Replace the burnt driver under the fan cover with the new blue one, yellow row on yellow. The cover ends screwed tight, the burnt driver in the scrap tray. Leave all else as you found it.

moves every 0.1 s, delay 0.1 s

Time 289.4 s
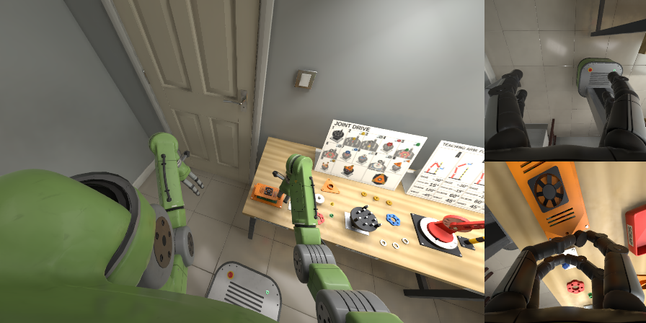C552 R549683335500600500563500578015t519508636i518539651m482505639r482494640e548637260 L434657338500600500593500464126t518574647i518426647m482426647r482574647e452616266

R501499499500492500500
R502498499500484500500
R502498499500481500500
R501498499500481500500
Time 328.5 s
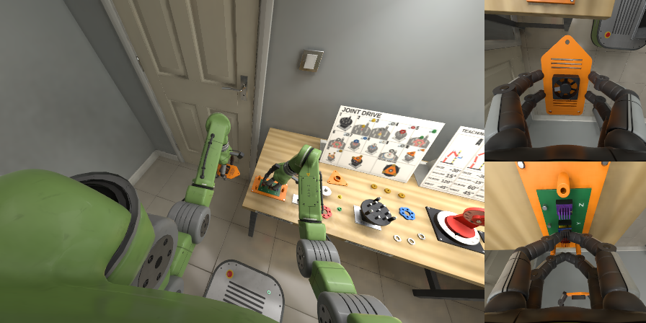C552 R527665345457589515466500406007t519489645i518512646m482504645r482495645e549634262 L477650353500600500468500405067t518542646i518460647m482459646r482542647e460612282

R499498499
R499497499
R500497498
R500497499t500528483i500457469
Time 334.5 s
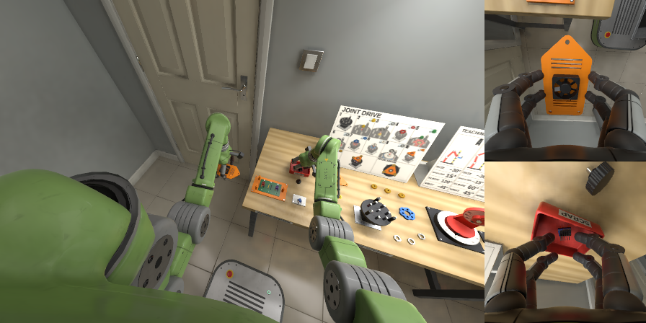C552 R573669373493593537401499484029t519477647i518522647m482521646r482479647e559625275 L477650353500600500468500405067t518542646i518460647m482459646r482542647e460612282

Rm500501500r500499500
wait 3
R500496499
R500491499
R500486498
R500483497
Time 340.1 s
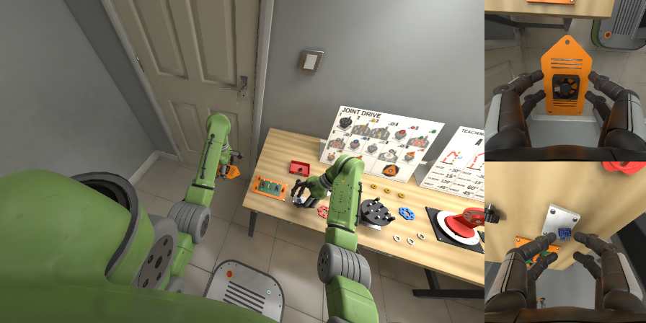C552 R559668324454589496510500400025t519479647i518521647m482521647r482479646e560624255 L477650353500600500468500405067t518542646i518460647m482459646r482542647e460612282

Rt500505500m500495500
Rt500505500i500494500m500495500r500505500
Rt500505500i500494500m500495500r500505500
Rt500505500i500494500m500495500r500505500
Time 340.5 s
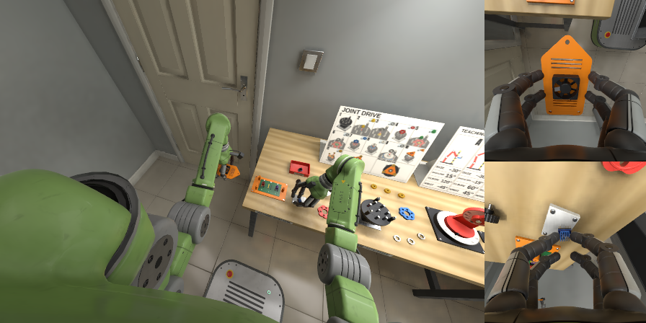C552 R559668324454589496510500400013t519485647i518515647m482515647r482484646e560624255 L477650353500600500468500405067t518542646i518460647m482459646r482542647e460612282

Rt500499500i500499499m500494500r500505500
Rm500494500r500505500
Rm500494500r500505500
Rr500505500
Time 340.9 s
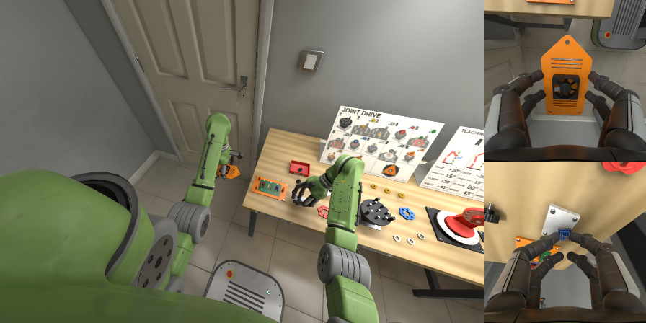C552 R559668324455589496510500400012t519485647i518514647m482509647r482490647e560624255 L477650353500600500468500405067t518542646i518460647m482459646r482542647e460612282

Rt500507498i500491497m500492497r500507497
Rt500519491i500474487m500476485r500523486
Rt500529484i500461475m500463472r500536473
Rt500531481i500458470m500460468r500539469
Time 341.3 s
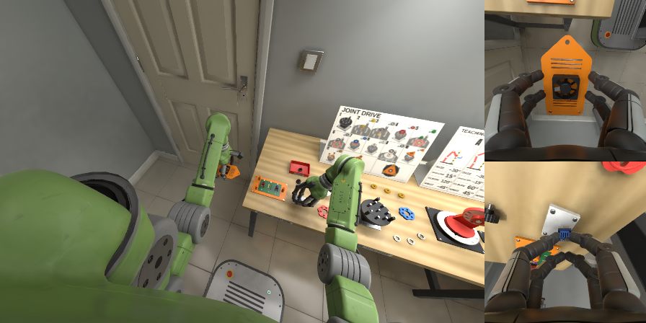C552 R559668324454589496510500400009t519487647i518512646m482505646r482494646e560624255 L477650353500600500468500405067t518542646i518460647m482459646r482542647e460612282

Rr500538470
R499497499r500538471
R499493499
R499488500
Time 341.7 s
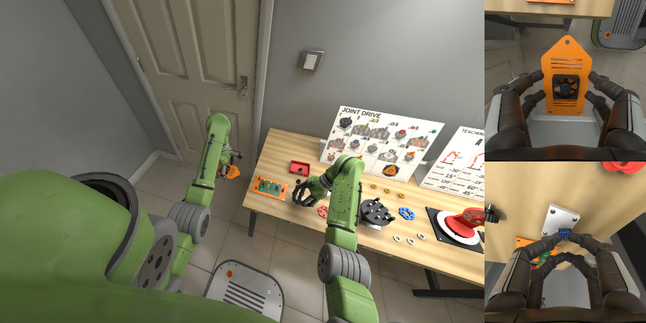C552 R559668324454589496510500400007t519489646i518512646m482504646r482495645e560624255 L477650353500600500468500405067t518542646i518460647m482459646r482542647e460612282

R497483500e500483502
R493483503500502500500
R486486508500507500500
R482491512499511500500
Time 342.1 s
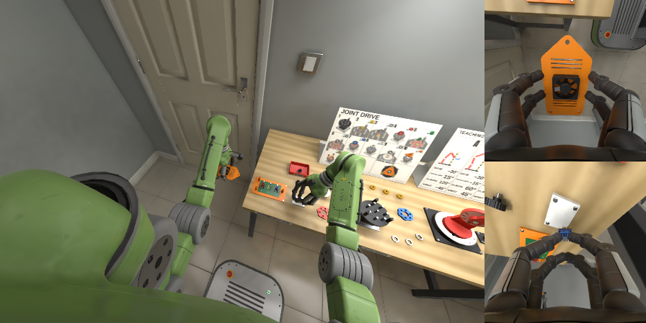C552 R557664325455589497508500400007t519489646i518512646m482504646r482495645e559622256 L477653353500600500468500405067t518542646i518460647m482459646r482542647e460613282

R481491514500513500500
R480494514500512500500
R476497514501511500500
R474499514501510500500
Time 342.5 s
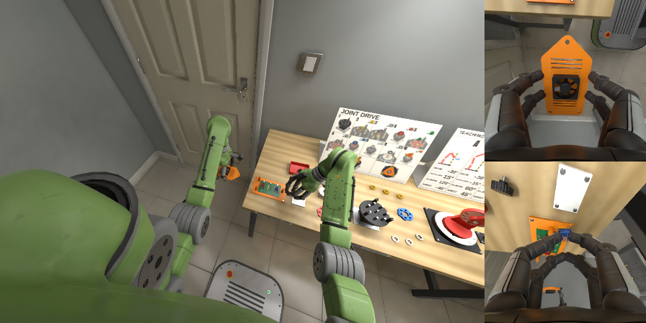C552 R549661331455589503491499400007t519489646i518512646m482504646r482495645e557625257 L477653353500600500468500405067t518542646i518460647m482459646r482542647e460613282

R475499513500510501500
R475499513500510501500e492510505
R474499514501511500500
R474501514501509500500
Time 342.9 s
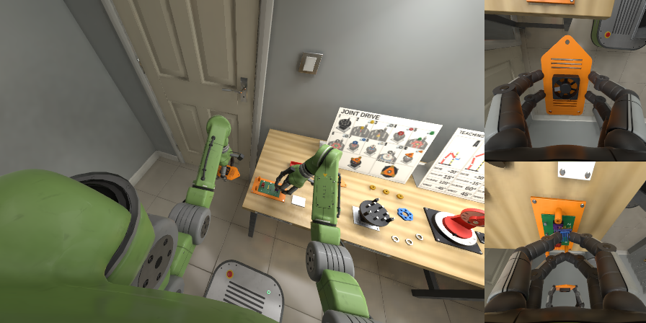C552 R538660338456589510476499403007t519489646i518512646m482504646r482495645e553628259 L477652353500600500468500405067t518542646i518460647m482459646r482542647e460613282

R476501515501506500500t500528483i500457469
R482506511500504500500
R490508506
R496509501
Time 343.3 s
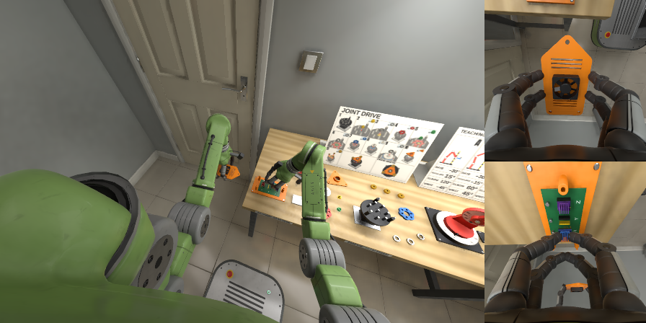C552 R528660344457589515467500406007t519489646i518512646m482504646r482495645e550629262 L477651353500600500468500405067t518542646i518460647m482459646r482542647e460612282

R499509498
R500507497
hold
hold
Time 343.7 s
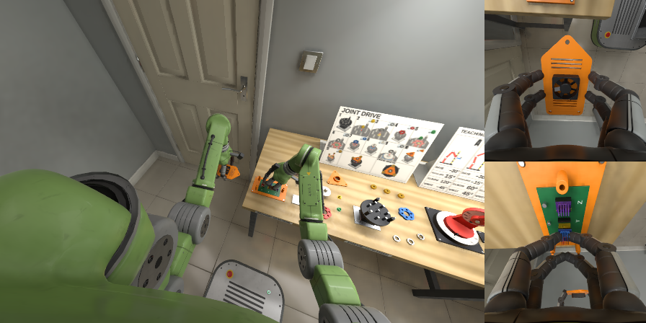C552 R527664345457589515466500406007t519489646i518512646m482504646r482495645e549630261 L477651353500600500468500405067t518542646i518460647m482459646r482542647e460612282

hold
R501502500
R501504501500499500500
R501504500
R501503500501499500500
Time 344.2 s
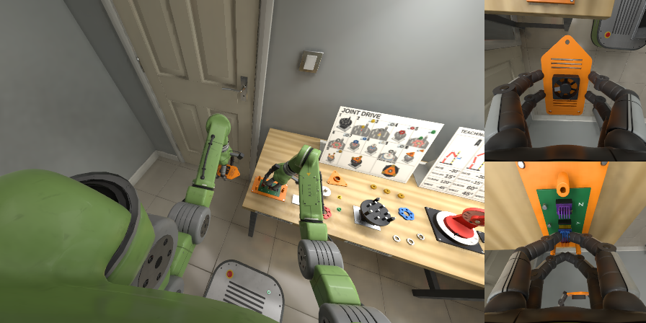C552 R527666345457589515467500406007t519489646i518512646m482504646r482495645e549630261 L477651353500600500468500405067t518542646i518460647m482459646r482542647e460612282

R500502499
hold
hold
hold
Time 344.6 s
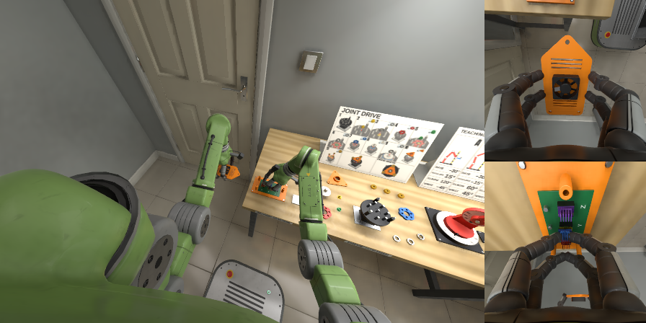C552 R527667345457589515468500405007t519489646i518512646m482504646r482495645e549631261 L477651353500600500468500405067t518542646i518460647m482459646r482542647e460612282

hold
R500499498
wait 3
R500500498
hold
hold
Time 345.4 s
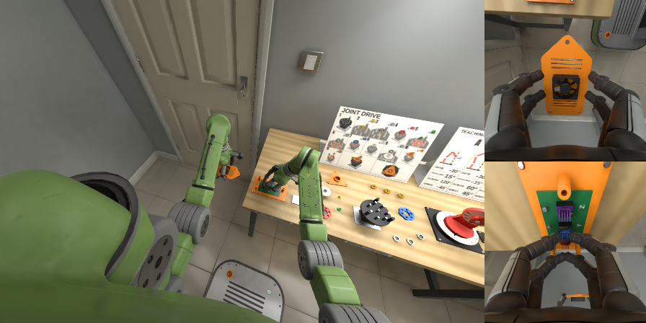C552 R527667345457589515468500405007t519489646i518512646m482504646r482495645e549631261 L477651353500600500468500405067t518542646i518460647m482459646r482542647e460612282

hold
R500500499
R499501499
hold
R499501499
R500502499
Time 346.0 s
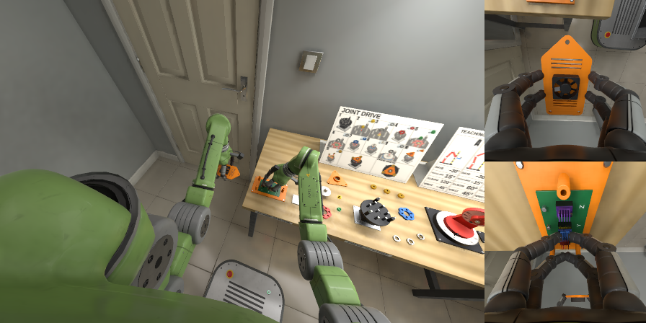C552 R527667345457589515468500405007t519489646i518512646m482504646r482495645e549631261 L477651353500600500468500405067t518542646i518460647m482459646r482542647e460612282

hold
hold
R500502499
R500503499
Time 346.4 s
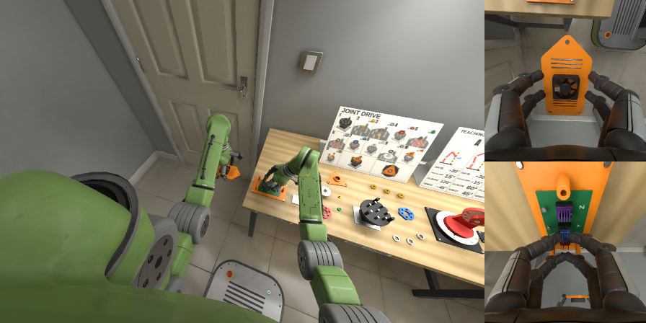C552 R527667345457589515468500405007t519489646i518512646m482504646r482495645e549631261 L477651353500600500468500405067t518542646i518460647m482459646r482542647e460612282

hold
R501504499
hold
R501504499
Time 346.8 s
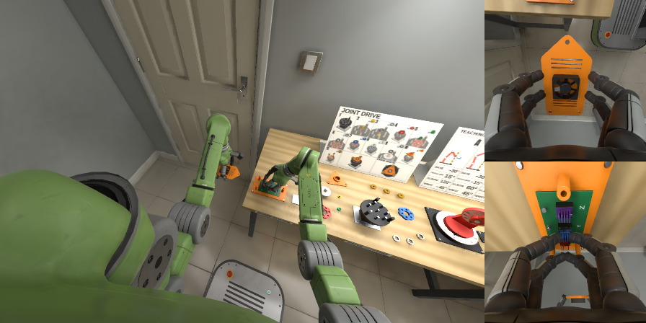C552 R527667345457589515468500405007t519489645i518512646m482504646r482495645e549631261 L477651353500600500468500405067t518542646i518460647m482459646r482542647e460612282

hold
hold
R501505499
Rt499527484i501457469
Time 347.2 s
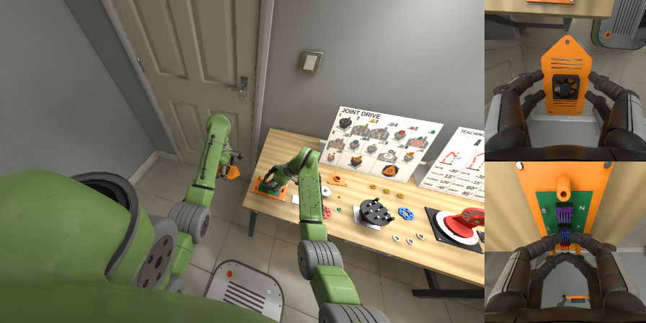C552 R527668345457589515468500405007t519489645i518512646m482504646r482495645e549631261 L477651353500600500468500405067t518542646i518460647m482459646r482542647e460612282

R501506499
R501507499
R501507499
hold
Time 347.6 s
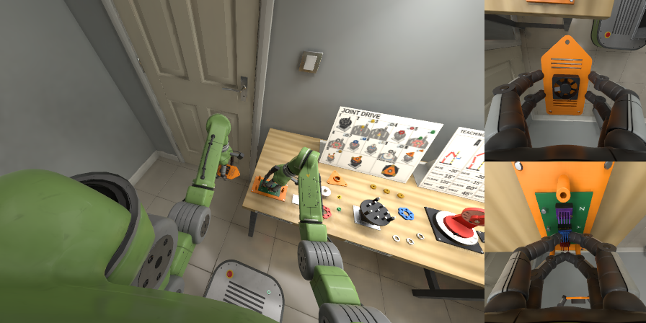C552 R527668345457589515467501405007t518489645i518512646m482504646r482495645e549631261 L477651353500600500468500405067t518542646i518460647m482459646r482542647e461612282

R501507499
hold
hold
R501506500499500501500
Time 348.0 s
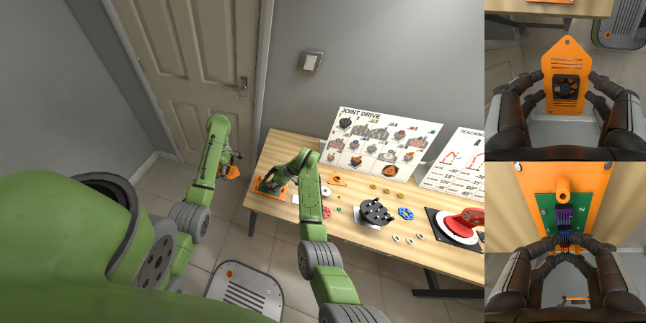C552 R527668345457589515467500405007t518489645i518512646m482504646r482495645e549631261 L477651353500600500468500405067t518542646i518460647m482459646r482542647e461612283

R501506500498500501500
R501507500
R501508500499499501500
R501508500499499501500
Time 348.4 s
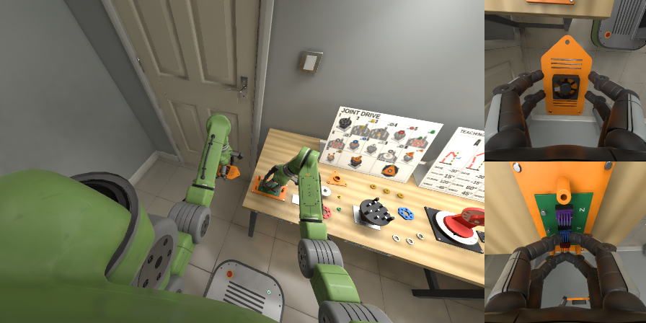C552 R527669346456589513467498405007t518489645i518512646m482504646r482495645e549631262 L477651353500600500468500405067t518542646i518460647m482459646r482542647e460612283

R501509500498500500500
hold
Rt501529483i500458471
hold
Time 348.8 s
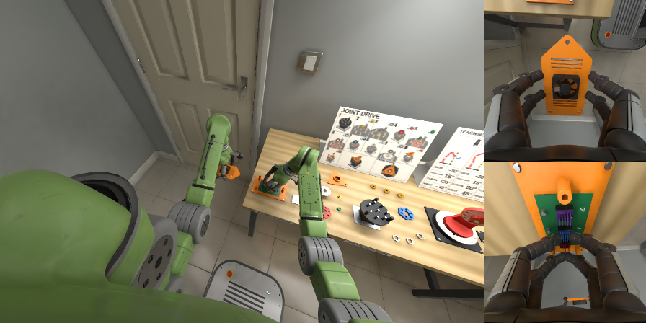C552 R527669346456589511468496405007t518489645i518512646m482504646r482495645e550630264 L477651354500600500468500405067t518542646i518460647m482459646r482542647e461612283

hold
R500509500
R500510500
R500511499
R500512499
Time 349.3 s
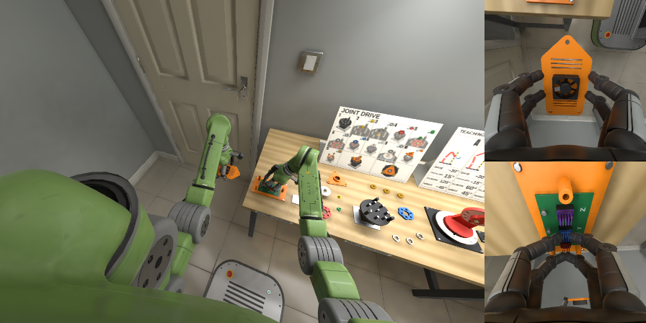C552 R527669346456589511468496405007t518490645i518513646m482504646r482495645e550630264 L477651354500600500468500405067t518542646i518460647m482459646r482542647e460612283

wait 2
R500509499
R500506499
R500503499
R499500499
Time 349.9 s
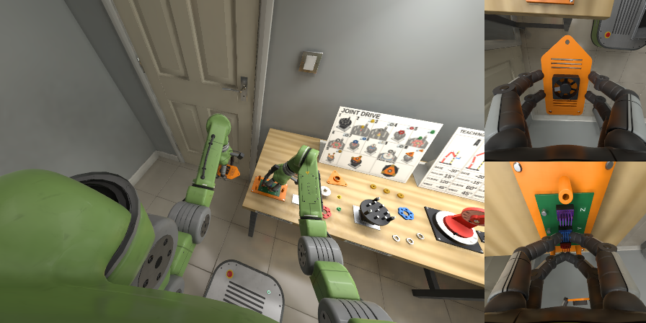C552 R527669346456589511468496405007t518490645i518513646m482504646r482495645e550630264 L477651354500600500468500405067t518542646i518460647m482459646r482542647e460612283

R499499499
R499500499501500501500
hold
hold
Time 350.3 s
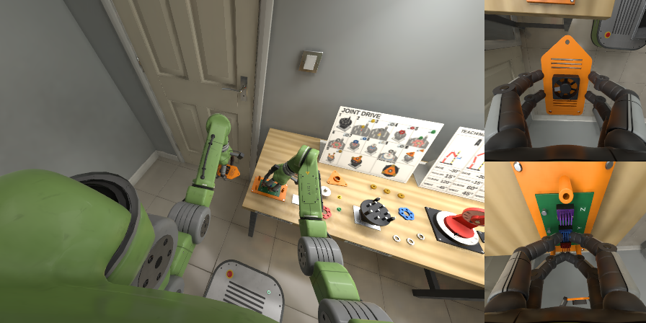C552 R527668345456589511468496405007t519490645i518513646m482504646r482495645e549630263 L477651353500600500468500405067t518542646i518460647m482459646r482542647e460612282

R499500499t500522488i500466480m500469479r500530480
Rt500508497i500487495m500488494r500511495
Rt500499500i500500501m500501500r500499500
Rt500499500i500501500
Rt500499500i500501500m500501500r500499500
Rt500498499i500501499m500501499r500499499
Rt500494500i500505500m500506500r500493500
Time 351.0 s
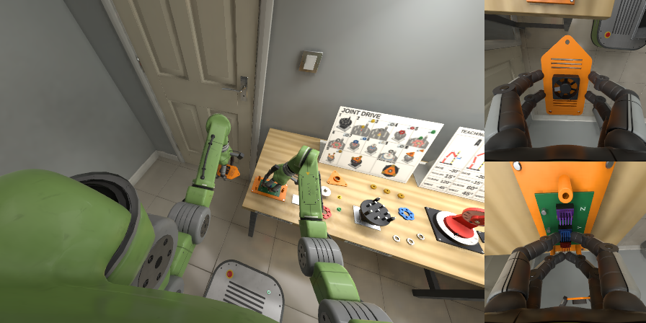C552 R527669345456589512468496405012t519487646i518515647m482507646r482492646e549630263 L477651353500600500468500405067t518542646i518460647m482459646r482542647e460612282

Rt500486500i500512499m500516500r500486500
Rt500489501i500509500r500486501
Rt500496501i500504500
Rr500495501
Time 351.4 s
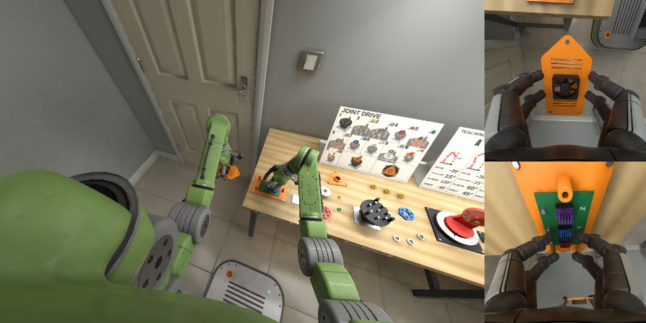C552 R527669345456589512468496405034t519475646i518524646m482520646r482480646e549630262 L477651353500600500468500405067t518542646i518460647m482459646r482542647e460612282

Rm500502500
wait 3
R501497499502501499500
R501496499503501499500
R500496498503501499500
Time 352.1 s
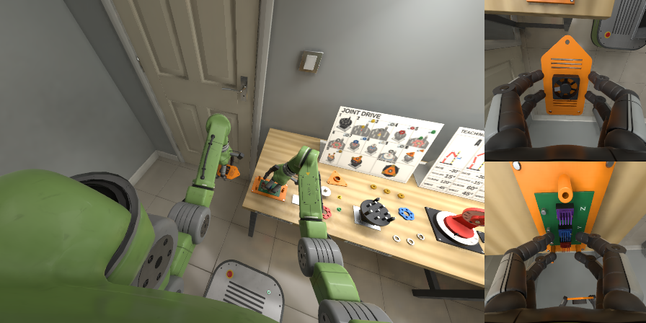C552 R527668345456589513467497406031t519476647i518524646m482523646r482477647e549630262 L477651353500600500468500405067t518542646i518460647m482459646r482542647e460612282

hold
hold
hold
hold
R501492499
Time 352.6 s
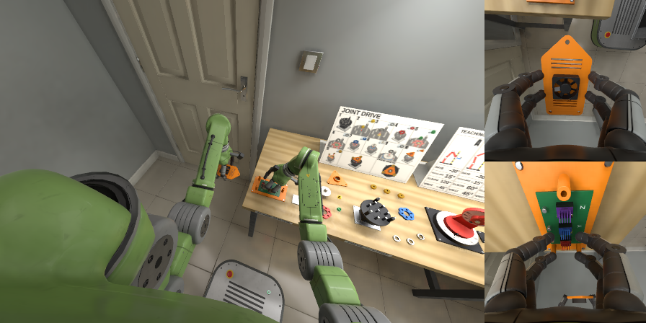C552 R527668345457589515466500406031t519476647i518524646m482523646r482477647e549631261 L477651353500600500468500405067t518542646i518460647m482459646r482542647e460612282

R504485498 L502499498
R508481496 L512500497
R514483493 L523501495
R522488491 L528502494
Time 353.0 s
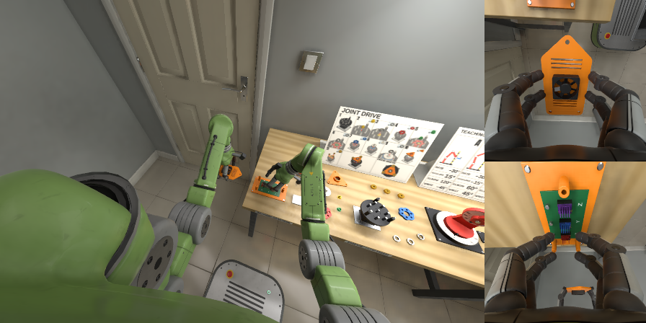C552 R530661344457589516466500406031t519476647i518524646m482523646r482477647e550630261 L480651352500600500468500405067t518542646i518460647m482459646r482542647e461612282

R528496489 L529502493
R531499487 L529502493
R532499486 L529502494
R531499487 L528502495501501500500
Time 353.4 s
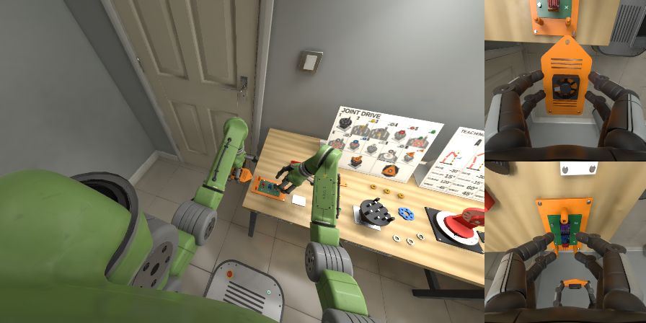C552 R541660339457589516466500406031t519476647i518524646m482523646r482477647e553629258 L493653350500600500468500405067t518542646i518460647m482459646r482542647e464612281

R531500487 L528502494
R532500487 L528502494e511503504
R532499486 L528502493
R531499487 L528503493
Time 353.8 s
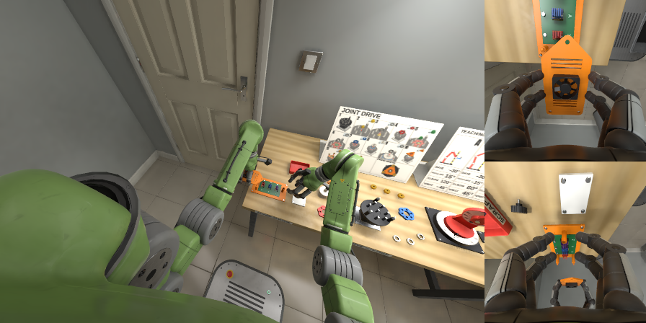C552 R555659334457589516466500406031t519476647i518524646m482523646r482477647e558629255 L505654348499600501468500405067t518542646i518460647m482459646r482542647e468612283

R529500488 L527503493
R525502490 L527501493
R520504492 L527500494
R518505493 L523503496
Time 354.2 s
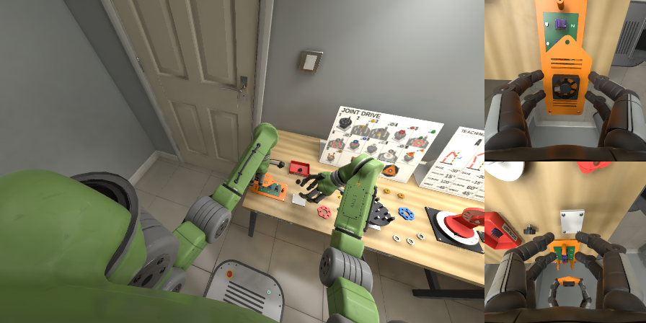C552 R567660329457589516466500406031t519476647i518524646m482523646r482477647e562628253 L517655345499600501468500405067t518542646i518460647m482459646r482542647e473611284

R517505492 L519505497
R518505492 L517506498
R517506492 L516506498
R510503495 L512508497
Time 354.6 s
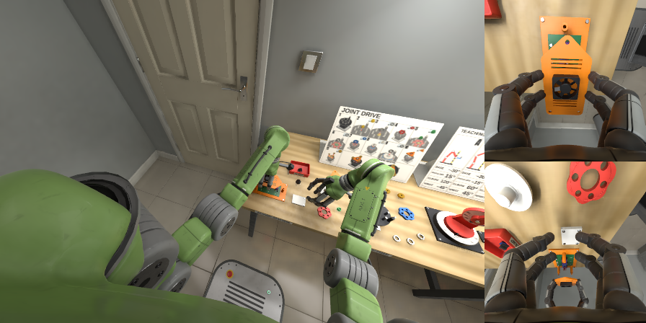C552 R575663326457589516466500406031t519476647i518524646m482523646r482477647e564627252 L526657344499600500468500405067t518542646i518460647m482459646r482542647e478611285

L507510497
R499499499 L504511498
R499499499 L504511498
L503507499
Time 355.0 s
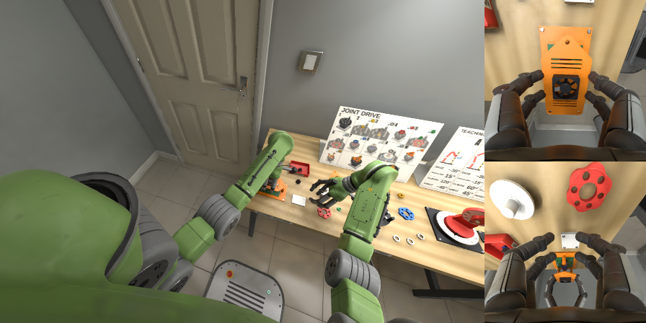C552 R577663325457589516466500406031t519476647i518524646m482523646r482477647e565627252 L529662343500600501468500405067t518542646i518460647m482459646r482542647e479613286

hold
L499499499
hold
hold
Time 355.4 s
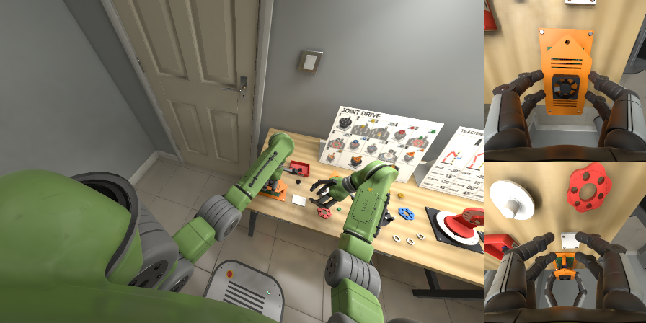C552 R577663325457589515466500406031t519476647i518524646m482523646r482477647e565627252 L530664343500600501468501405067t518542646i518460647m482459646r482542647e480614286

hold
hold
R498499500 L499499500
hold
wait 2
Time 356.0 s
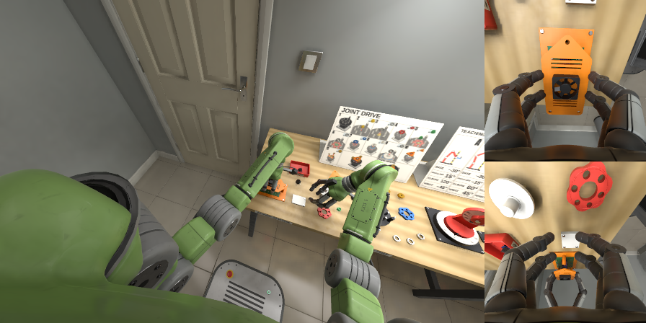C552 R576663325457589515466500406031t519476647i518524646m482523646r482477647e565627252 L530663343500600501468501405067t518542646i518460647m482459646r482542647e480614286

L499500500
L500501500
L501502500
L501503500
hold
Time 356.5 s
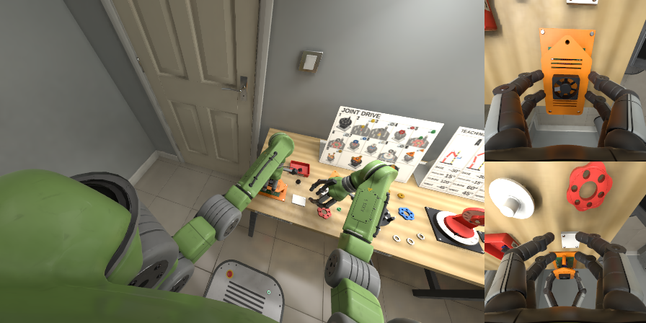C552 R576663325457589515466500406031t519476647i518524646m482523646r482477647e565627252 L530664344500600501468501405067t518542646i518460647m482459646r482542647e480614286

hold
hold
L498499499
L498500499
L499501499
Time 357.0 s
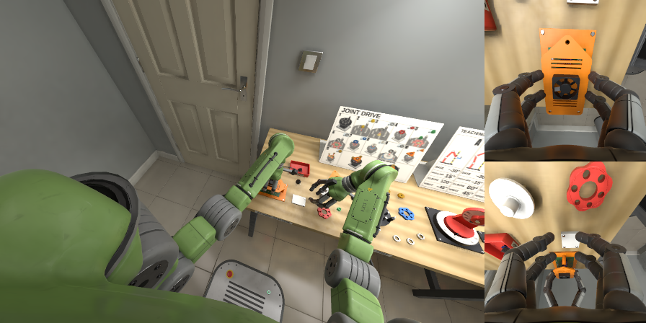C552 R576663325457589516466500406031t519476647i518524646m482523646r482477647e565627252 L530665344500600501468501405067t518542646i518460647m482459646r482542647e480614286

L499502499
L499502500
L499502500
L499502500
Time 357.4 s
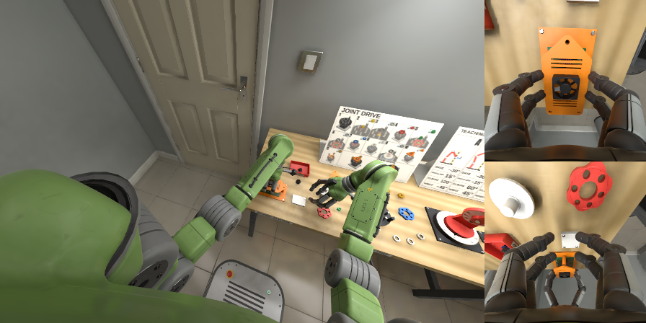C552 R576663325457589515466500406031t519476647i518524646m482523646r482477647e565627252 L530666344500600501468501405067t518542646i518460647m482459646r482542647e480615286

L499502499
L499502499
Le501505501
hold
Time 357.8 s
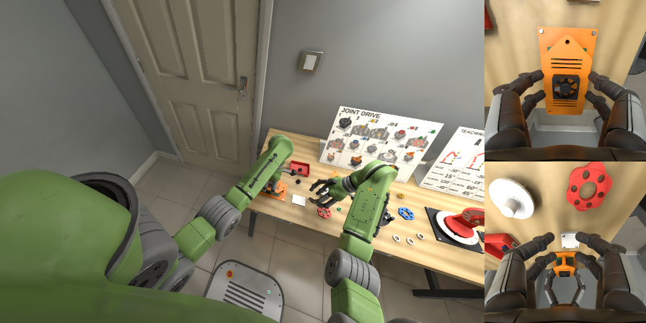C552 R577663326457589516466500406031t519476647i518524646m482523646r482477647e565627252 L530667344500600501468501405067t518542646i518460647m482459646r482542646e480615286

hold
Lt500489499i500516498m500515499r500483498
Lt500496500i500505500m500505500r500494500
Lt500501500i500499500m500499500r500501500
Lt500501500i500499500r500501500
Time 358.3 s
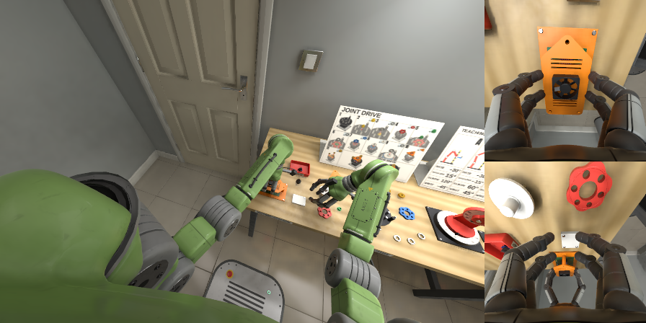C552 R576662326457589516466500406031t519476647i518524646m482523646r482477647e565627252 L530666344500600501468501405070t518543647i518458647m482458647r482543647e480615286

Lt500502500i500499500m500499500r500502500
Lt500502500i500498500m500498500r500502500
Lt500506500i500493500m500494500r500505500
Lt500506500i500492500m500493500r500506500
Lt500504500i500494500
hold
